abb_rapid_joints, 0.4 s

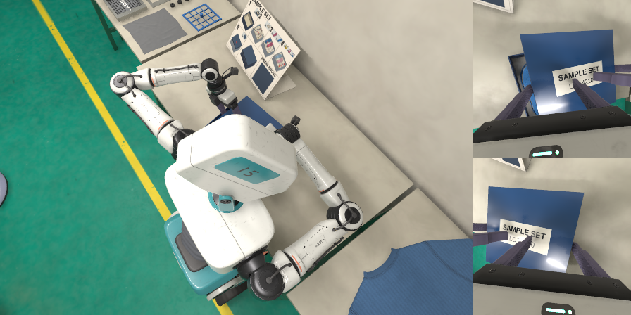R joints 86 -2 -75 97 -97 85 -96, 344 172 167, 3 35 -93, 26 -91 -33, 106. L joints 73 109 -62 132 114 -78 37, 297 354 173, 19 -30 -94, 19 -92 33, 105. Torso joints 323. Base. Camera -50 -234 1214, 23 37 -90, 86 -51 1
T_ROB_R: MoveAbsJ [86.1,-2.4,-75.4,96.9,-96.9,84.9,-96.4], vmax, fine, tool0;
T_ROB_R: g_MoveTo 106.2;
T_ROB_L: MoveAbsJ [73.4,109.4,-61.5,132.4,113.8,-78.3,37.2], vmax, fine, tool0;
T_ROB_L: g_MoveTo 105.5;
Set_torso [323.0];
Set_base [0.0,0.0,0.0];

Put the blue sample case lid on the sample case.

T_ROB_R: MoveAbsJ [85.1,-4.4,-75.4,96.6,-98.0,81.6,-96.0], vmax, fine, tool0;
T_ROB_R: g_MoveTo 99.6;
T_ROB_L: MoveAbsJ [74.1,114.0,-64.7,133.0,117.2,-74.8,32.0], vmax, fine, tool0;
T_ROB_L: g_MoveTo 99.6;
Set_base [-0.1,0.0,0.0];
